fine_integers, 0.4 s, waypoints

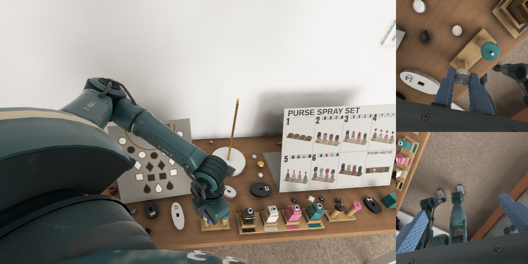R 373 -242 413, 0 0 -100, 0 -100 0, 110. L 296 204 70, -1 1 -100, -25 -97 -1, 22. Base. Head 42 42. Camera 91 56 624, 55 50 -67, 67 -74 0
37312,-24208,41286,-31413,-3,2,11000,29642,20374,6983,-31055,3946,118,2166,0,0,0,7331,7326

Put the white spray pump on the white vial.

37309,-24202,41286,-31413,-3,3,11000,29640,20386,8381,-31053,3940,117,20,9,-15,-2,7318,7326
